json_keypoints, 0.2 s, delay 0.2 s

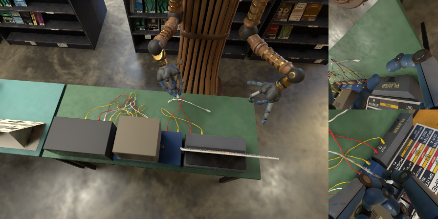R 547 -161 1062, 58 47 -67, 79 -10 61, 0, tips 0 17 152, 10 0 178, 0 -24 111, -11 0 179. L 494 324 929, 17 -45 -88, -12 87 -47, 25, tips 0 22 162, 146 0 157, 0 -22 162, -145 0 158. Base. Camera 1105 -147 2061, -41 -7 -91, -11 99 -3
{"right": {"points": [477.8, -217.4, 1141.9, 538.9, -159.7, 1055.7, 554.7, -161.6, 1067.8], "thumb": [0.0, 17.0, 152.0], "index": [9.7, -0.5, 178.4], "middle": [-0.1, -24.3, 111.1], "ring": [-10.8, -0.5, 178.7]}, "left": {"points": [474.5, 377.4, 1034.5, 491.7, 343.0, 918.7, 497.0, 304.0, 939.6], "thumb": [0.0, 22.1, 162.3], "index": [145.7, -0.1, 157.3], "middle": [-0.2, -22.2, 162.4], "ring": [-145.5, 0.2, 157.7]}, "base": [0.0, 0.0, 0.000]}

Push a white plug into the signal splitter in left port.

{"right": {"points": [491.4, -213.1, 1113.3, 552.3, -169.4, 1019.1, 568.5, -171.4, 1030.7], "thumb": [0.0, 19.4, 149.6], "index": [-5.6, -1.1, 168.7], "middle": [-0.1, -25.7, 113.1], "ring": [4.3, -0.8, 169.7]}, "left": {"points": [474.5, 377.4, 1034.5, 491.8, 342.9, 918.7, 497.0, 304.0, 939.6], "thumb": [0.0, 21.7, 162.4], "index": [145.3, -0.1, 158.1], "middle": [-0.2, -22.5, 162.4], "ring": [-145.3, 0.3, 158.3]}}
